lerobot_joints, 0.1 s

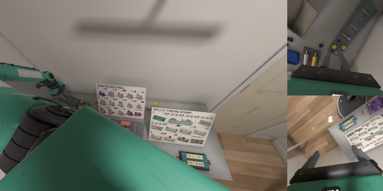R joints 48 77 -25 126 -83 114 -134, 408 -406 495, 0 0 -100, 0 100 0, 110. L joints 28 102 -82 72 126 -45 -103, 237 846 195, 1 -1 -100, 86 51 0, 30. Torso joints 843. Base. Head 29 52. Camera 122 42 827, 54 30 -79, 48 -88 0
{"right_j1.pos": 47.5, "right_j2.pos": 77.3, "right_j3.pos": -24.7, "right_j4.pos": 126.4, "right_j5.pos": -82.8, "right_j6.pos": 113.9, "right_j7.pos": -134.4, "right_grip.pos": 100, "left_j1.pos": 28.2, "left_j2.pos": 101.6, "left_j3.pos": -82.3, "left_j4.pos": 72.4, "left_j5.pos": 126.0, "left_j6.pos": -45.3, "left_j7.pos": -103.4, "left_grip.pos": 27, "t1.pos": 842.8, "forward.pos": 0.0, "left.pos": 0.0, "turn_left.pos": 0.0, "pan.pos": 28.7, "tilt.pos": 51.6}

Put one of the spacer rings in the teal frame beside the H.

{"right_j1.pos": 46.8, "right_j2.pos": 78.5, "right_j3.pos": -24.4, "right_j4.pos": 126.6, "right_j5.pos": -82.4, "right_j6.pos": 112.8, "right_j7.pos": -135.1, "right_grip.pos": 100, "left_j1.pos": 28.2, "left_j2.pos": 102.3, "left_j3.pos": -82.4, "left_j4.pos": 73.4, "left_j5.pos": 125.9, "left_j6.pos": -44.7, "left_j7.pos": -103.0, "left_grip.pos": 27, "t1.pos": 842.8, "forward.pos": 15.1, "left.pos": 18.5, "turn_left.pos": 0.0, "pan.pos": 28.7, "tilt.pos": 51.6}
